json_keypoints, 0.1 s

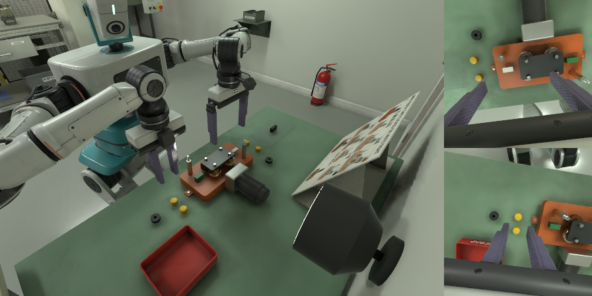R 365 -196 134, 0 0 -100, 29 96 0, 36. L 433 47 143, 0 0 -100, -29 -96 0, 128. Base. Camera 692 -508 575, -35 69 -64, 89 45 -1
{"right": {"points": [364.7, -196.4, 253.9, 356.5, -223.1, 133.9, 372.6, -169.6, 133.9]}, "left": {"points": [433.6, 46.9, 262.7, 411.7, -23.5, 142.6, 454.9, 117.9, 142.9]}, "base": [0.0, 0.0, 0.000]}

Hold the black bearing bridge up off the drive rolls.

{"right": {"points": [364.6, -196.6, 253.9, 356.5, -223.1, 133.9, 372.6, -169.6, 133.9]}, "left": {"points": [425.3, 1.8, 259.7, 403.5, -69.2, 139.9, 446.9, 72.1, 139.5]}}
